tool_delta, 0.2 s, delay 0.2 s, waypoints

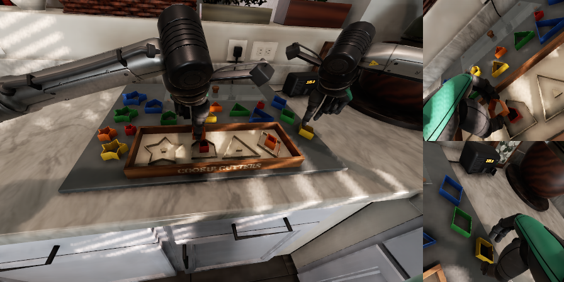R 307 245 387, 0 100 1, 75 -1 66, 44, tips 15 17 124, 23 76 125, 6 76 125, -10 41 61, -22 40 55. L -19 238 301, -1 100 1, 6 1 -100, 27, tips 15 -26 124, 24 -69 125, 6 -68 124, -10 -40 58, -21 -40 53. Base. Head -11 31. Camera 317, 4 67 74, 100 -6 0

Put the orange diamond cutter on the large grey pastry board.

R517433491500499500493t500507499i500497500m500497499r500500503l501499503 L423445497499501499486t501488497i499507498m500505499r500499498l500499499 B500500500 E500500
